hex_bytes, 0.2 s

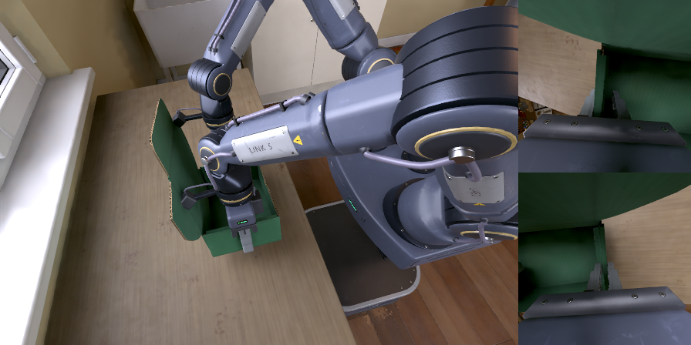R -107 532 428, 3 99 -15, -23 15 96, 11. L -55 533 213, 8 94 -33, -23 34 91, 28. Base. Camera 612, -4 81 59, 100 5 0

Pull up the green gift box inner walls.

800800800800800800EB3800800800800800800B39800800800
